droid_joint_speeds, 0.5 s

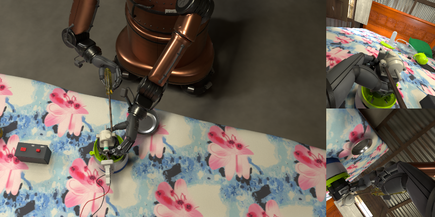R joints -15 79 -40 91 -56 -81 -72, 602 -52 172, 92 36 -16, -39 89 -25, 0, tips 13 38 101, 17 45 104, 4 45 103, -10 46 102. L joints 7 101 22 34 -26 -22 53, 772 -5 137, 55 -76 -35, -81 -59 -1, 56, tips 13 -4 106, 18 -71 105, 4 -72 105, -10 -76 102. Torso joints 6. Camera 1172 264 1273, -44 -11 -89, -25 97 1

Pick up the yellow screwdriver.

[0.00, 0.01, 0.00, -0.03, 0.00, 0.02, 0.02, 1.00, 0.000, 0.000, 0.000, 0.000, -0.002, 0.000, 0.000, -0.002, 0.001, 0.000, 0.000, 0.000, 0.00, 0.00, 0.00, 0.00, 0.00, 0.00, 0.00, 0.49, 0.000, 0.000, 0.000, 0.000, 0.000, 0.000, 0.000, 0.000, 0.000, 0.000, 0.000, 0.000, 0.000]
